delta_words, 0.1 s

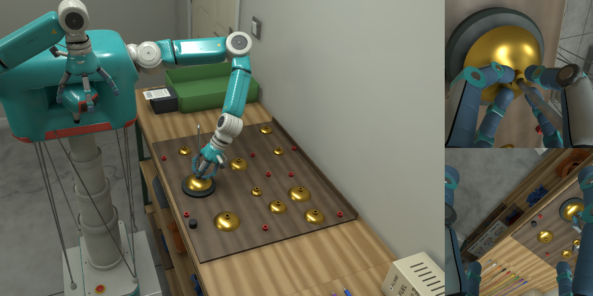R -341 543 953, 0 100 0, 94 0 34, 126, tips 0 -73 123, 72 0 123, 0 72 123, -72 0 123. L -46 930 1096, -46 87 -17, -33 -34 -88, 20, tips 0 17 122, 15 0 122, 0 -17 122, -18 0 124. Base. Camera 998, 2 60 80, 100 -3 0

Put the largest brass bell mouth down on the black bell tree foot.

R right 0t500500500m500500500 L right 10 up 6 away 4 tipaway 0 open 14t500507501i511500500m500493501r493500500
